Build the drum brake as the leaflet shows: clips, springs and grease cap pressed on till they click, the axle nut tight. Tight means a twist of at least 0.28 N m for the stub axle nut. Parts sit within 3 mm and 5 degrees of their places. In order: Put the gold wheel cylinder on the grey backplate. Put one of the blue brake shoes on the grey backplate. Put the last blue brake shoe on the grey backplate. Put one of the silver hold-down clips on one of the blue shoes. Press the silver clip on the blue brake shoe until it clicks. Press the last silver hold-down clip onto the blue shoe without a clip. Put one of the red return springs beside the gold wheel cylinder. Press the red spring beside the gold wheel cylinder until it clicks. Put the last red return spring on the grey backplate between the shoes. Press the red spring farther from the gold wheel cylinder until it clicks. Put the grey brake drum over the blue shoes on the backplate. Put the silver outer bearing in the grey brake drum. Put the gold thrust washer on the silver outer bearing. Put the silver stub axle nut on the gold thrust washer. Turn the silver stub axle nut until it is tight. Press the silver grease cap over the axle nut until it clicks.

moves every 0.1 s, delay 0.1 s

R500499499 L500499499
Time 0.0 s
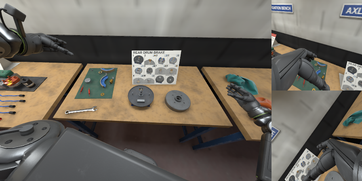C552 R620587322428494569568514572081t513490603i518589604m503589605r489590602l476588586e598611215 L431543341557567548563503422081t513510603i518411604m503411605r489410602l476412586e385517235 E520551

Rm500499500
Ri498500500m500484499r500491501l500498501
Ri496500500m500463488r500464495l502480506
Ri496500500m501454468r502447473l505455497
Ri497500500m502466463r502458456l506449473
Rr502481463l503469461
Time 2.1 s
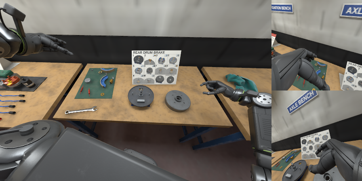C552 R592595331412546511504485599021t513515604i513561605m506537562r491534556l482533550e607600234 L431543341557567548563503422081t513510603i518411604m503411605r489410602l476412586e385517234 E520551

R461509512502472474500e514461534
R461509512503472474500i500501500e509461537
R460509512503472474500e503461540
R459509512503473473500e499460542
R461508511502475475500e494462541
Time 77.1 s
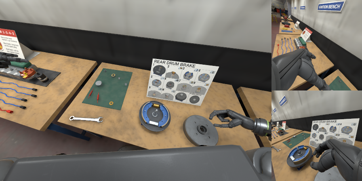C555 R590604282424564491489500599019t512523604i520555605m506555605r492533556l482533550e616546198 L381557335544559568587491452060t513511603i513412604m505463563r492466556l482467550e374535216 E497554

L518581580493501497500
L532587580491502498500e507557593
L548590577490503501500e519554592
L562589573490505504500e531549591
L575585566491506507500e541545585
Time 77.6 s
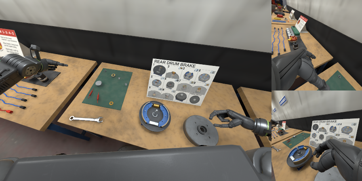C555 R590604282424564491489500599019t512523604i520555605m506555605r492533556l482533550e616546197 L391590367549564559585482450060t513511603i513412604m505463563r492466556l482467550e372556251 E497554

L584579557491507510500e550541579
L589570548493508511500e557536572
L590561539494509512500e561531563
L588550531496509513500e562525554
L583540524498509513500e560520545
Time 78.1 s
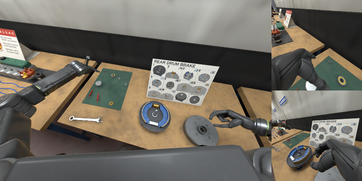C555 R590604282424564491489500599019t512523604i520555605m506555605r492533556l482533550e616546197 L424621388546576546581486442060t513511603i513412604m505463563r492466556l482467550e391573283 E497554

L575531517500508512500e555516536
L565523512501507510500e549512528
L553516508501506508500
L540510505501505507500
L525505502
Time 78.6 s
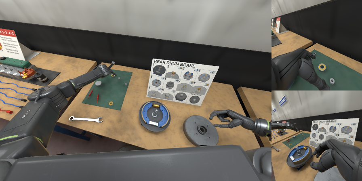C555 R590604282424564491489500599019t512523604i520555605m506555605r492533556l482533550e616546197 L451632394538583541575497434060t513511603i513412604m505463563r492466556l482467550e412579297 E497554

L513502501
hold
L501500499
hold
hold
hold
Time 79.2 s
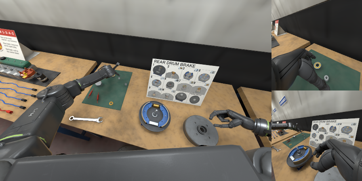C555 R590604282424564491489500599019t512523604i520555605m506555605r492533556l482533550e616546197 L456634395537584540574500433060t513511603i513412604m505463563r492466556l482467550e418580299 E497554

hold
L498499498
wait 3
L499510499t500498501i500503501
L499520499t500492501i500508501
L499527498t500488501i500512501
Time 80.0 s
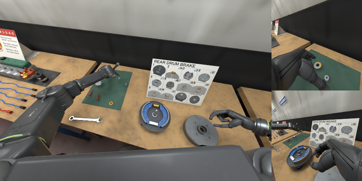C555 R590604282424564491489500599019t512523604i520555605m506555605r492533556l482533550e616546197 L456634394537584540574500433059t513510603i513413605m505463563r492466556l482467550e417580299 E497554

L499526498t500489501i500510500
L499518498
Lt500496499i500506499
L499503499t500496498i500509499
Lt500492499i500511500
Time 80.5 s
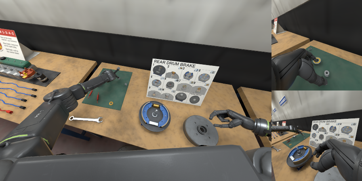C555 R590604282424564491489500599019t512523604i520555605m506555605r492533556l482533550e616546197 L456643394537584540574500433038t513496605i513428606m505463563r492466556l482467550e421585298 E497554

Lt500490500i500505500
Lt500489500i500505500
Lt500496500i500506499m500500499r500500499
Lt501486497i502518496m500500498r500500498l500500498
Lt500498500i499500500m501500500r500501500l501500500
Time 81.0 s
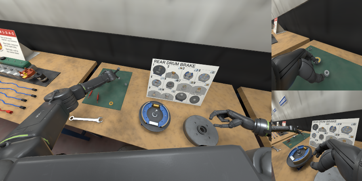C555 R590604282424564491489500599019t512523604i520555605m506555605r492533556l482533550e616546197 L456643394537584540574500433020t513484605i513439605m505463562r492466556l482467550e421585298 E497554

Lt500492499i500504499r500501500
Lt499503501i499492502m500500501r500500501l500500501
hold
hold
hold
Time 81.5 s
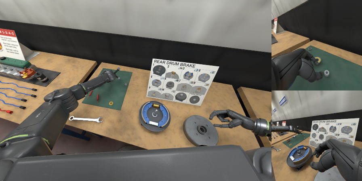C555 R590604282424564491489500599019t512523604i520555605m506555605r492533556l482533550e616546197 L456643394537584540574500433014t513479604i513442605m505463562r492467556l482467550e421585298 E497554

Lt500501500
L500502501
L503509504
L506516506
L508522508
L508523508
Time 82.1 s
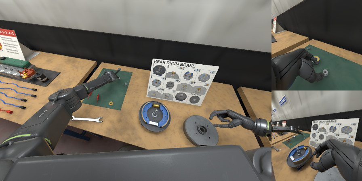C555 R590604282424564491489500599019t512523604i520555605m506555605r492533556l482533550e616546197 L458647396537584540574500433017t513481604i513440606m505463562r492466556l482467550e424586299 E497554

L506520507
L505515505
L504513504
L503510503
hold
